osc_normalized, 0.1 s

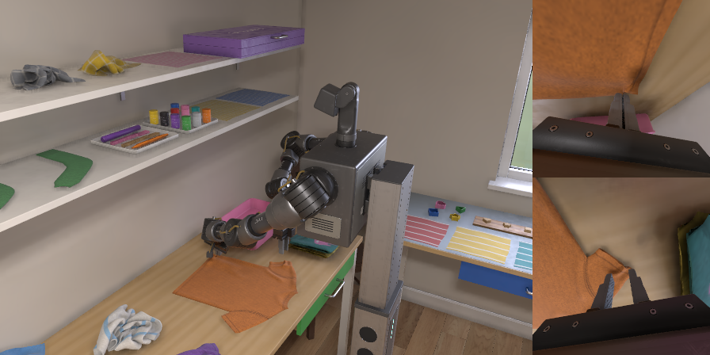R 352 -208 70, 0 0 -100, -9 -100 0, 27. L 616 -103 33, 25 -46 -85, 96 3 27, 1. Base. Camera -406 1439 1152, 42 -82 -38, -89 -46 2

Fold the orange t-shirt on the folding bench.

[0.004, 0.000, 0.001, 0.000, 0.001, 0.103, 0.51, 0.000, 0.000, 0.000, 0.000, 0.000, 0.000, 0.99, 0.000, 0.000, 0.000]
